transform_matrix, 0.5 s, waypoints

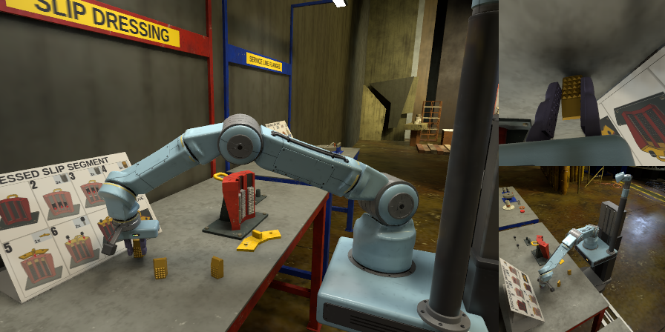R 683 263 34, 12 -21 -97, 86 51 0, 25. Base. Camera 66 818 440, 41 -88 -22, -91 -42 0
matrix: -0.499 0.858 0.123 0.683 0.832 0.514 -0.209 0.263 -0.243 -0.003 -0.970 0.034; gripper: 0.025
base: 0.000 0.000 0.000

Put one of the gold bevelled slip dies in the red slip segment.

matrix: -0.867 0.449 0.217 0.612 0.435 0.894 -0.111 0.151 -0.244 -0.001 -0.970 0.138; gripper: 0.000
